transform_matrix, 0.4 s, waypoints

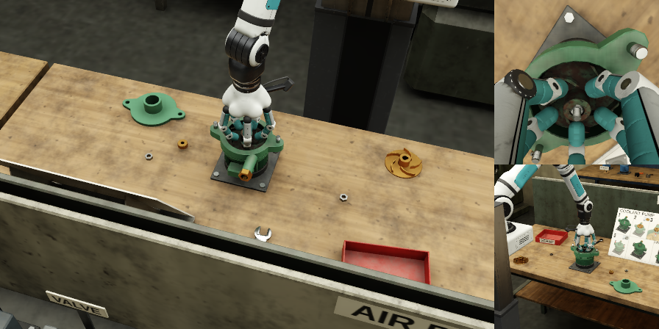R 527 -195 118, -1 0 -100, 95 -31 -1, 38, tips 0 -28 146, 26 -9 146, 16 22 146, -16 22 146, -27 -9 147. Base. Camera 1416 53 1090, -62 -17 -76, -27 96 1
matrix: 0.309 0.951 -0.006 0.527 0.951 -0.309 0.000 -0.195 -0.002 -0.006 -1.000 0.118; gripper: 0.038; thumb: 0.000 -0.028 0.146; index: 0.026 -0.009 0.146; middle: 0.016 0.022 0.146; ring: -0.016 0.022 0.146; little: -0.027 -0.009 0.147
base: 0.000 0.000 0.000

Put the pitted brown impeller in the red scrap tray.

matrix: 0.309 0.951 -0.003 0.527 0.951 -0.309 -0.001 -0.195 -0.002 -0.003 -1.000 0.113; gripper: 0.037; thumb: 0.000 -0.026 0.147; index: 0.025 -0.008 0.147; middle: 0.015 0.021 0.147; ring: -0.015 0.021 0.147; little: -0.025 -0.008 0.147
